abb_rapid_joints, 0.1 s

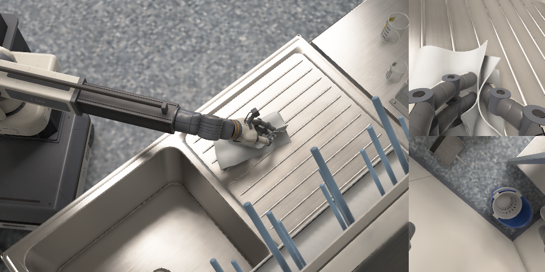R joints -18 109 225 0 -109 -72, 629 23 1023, 0 0 -100, 0 100 0, 126, tips 0 -75 146, 12 74 147, -12 74 147. L joints 80 91 264 -33 -47 150, 108 1029 928, -26 76 -60, 84 49 25, 0, tips 0 11 147, 12 -8 147, -12 -6 148. Torso joints 548. Camera 808 888 2418, -41 -4 -91, -9 100 0
T_ROB_R: MoveAbsJ [-18.4,109.0,225.0,0.0,-109.1,-71.6], vmax, fine, tool0;
T_ROB_R: g_MoveTo 126.1;
T_ROB_R: Set_thumb [0.0,-74.9,145.6];
T_ROB_R: Set_index [11.5,73.6,146.7];
T_ROB_R: Set_middle [-11.5,73.6,146.7];
T_ROB_L: MoveAbsJ [79.8,91.4,264.4,-32.7,-46.8,150.2], vmax, fine, tool0;
T_ROB_L: g_MoveTo 0.3;
T_ROB_L: Set_thumb [0.0,10.6,146.7];
T_ROB_L: Set_index [11.5,-7.6,147.5];
T_ROB_L: Set_middle [-11.5,-5.8,147.7];
Set_torso [548.0];

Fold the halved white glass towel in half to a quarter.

T_ROB_L: MoveAbsJ [79.7,91.3,263.0,-33.2,-45.9,151.3], vmax, fine, tool0;
T_ROB_L: g_MoveTo 0.0;
T_ROB_L: Set_thumb [0.0,2.6,142.7];
T_ROB_L: Set_index [11.5,-2.6,144.4];
T_ROB_L: Set_middle [-11.5,0.2,144.7];
